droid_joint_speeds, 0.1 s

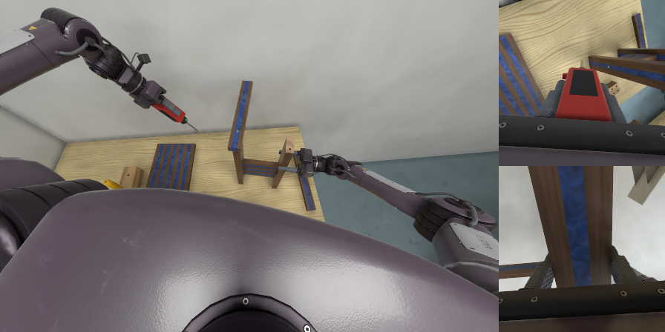R joints 47 35 -92 62 -9 69 37, 457 -32 281, -13 99 0, -99 -13 0, 64. L joints 121 82 -127 95 -69 26 -80, 466 393 434, 15 -42 -90, -15 -91 40, 42. Torso joints 923. Base. Camera 117 17 892, 41 11 -90, 25 -97 0

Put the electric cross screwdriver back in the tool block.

[0.00, 0.00, 0.00, 0.00, 0.00, 0.00, 0.00, 0.51, -0.13, 0.38, 0.00, -0.42, -0.23, 0.01, -0.58, 0.71, 0.000, 0.000, 0.000, 0.00]
